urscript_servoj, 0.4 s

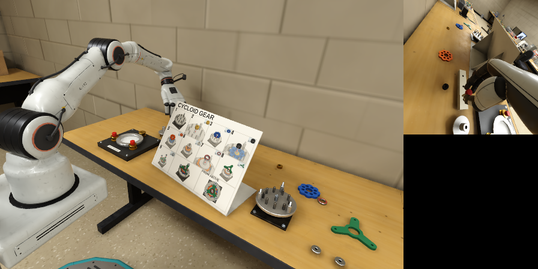R joints -7 56 53 -68 119 94, 716 -31 106, 0 -1 -100, -55 -83 1, 13, tips 21 48 176, 34 82 178, 9 82 178, -14 61 80, -31 60 72. Torso joints 507. Base. Camera -213 -624 565, 81 39 -43, 46 -89 5
servoj([-0.1292, 0.9761, 0.9230, -1.1867, 2.0815, 1.6339])
rq_move(231)
set_thumb([0.021, 0.048, 0.176])
set_index([0.034, 0.082, 0.178])
set_middle([0.009, 0.082, 0.178])
set_ring([-0.014, 0.061, 0.080])
set_little([-0.031, 0.060, 0.072])
set_torso([0.507])
set_base([0.000, 0.000, 0.0000])

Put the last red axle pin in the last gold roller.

servoj([-0.2484, 0.8019, 1.1801, -1.0996, 2.0395, 1.7953])
rq_move(255)
set_thumb([0.022, 0.056, 0.174])
set_index([0.033, 0.078, 0.177])
set_middle([0.008, 0.079, 0.176])
set_ring([-0.014, 0.062, 0.079])
set_base([0.000, 0.000, 0.0001])
